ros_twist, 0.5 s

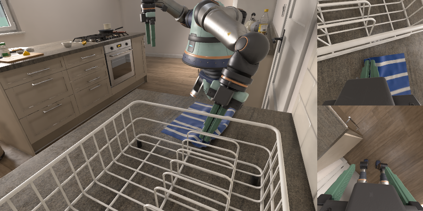R 404 74 1093, 0 0 -100, 0 -100 0, 80. L 434 671 944, 41 -1 -91, 52 -82 24, 2. Camera 650 995 1236, -24 -85 -47, -95 30 -5

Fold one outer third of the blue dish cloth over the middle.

right_twist: {linear: {x: 0.000, y: 0.000, z: 0.000}, angular: {x: 0.00, y: 0.00, z: 0.00}}
right_gripper: {position: 0.080}
left_twist: {linear: {x: 0.011, y: -0.001, z: -0.018}, angular: {x: -0.27, y: -0.27, z: 0.02}}
left_gripper: {position: 0.000}
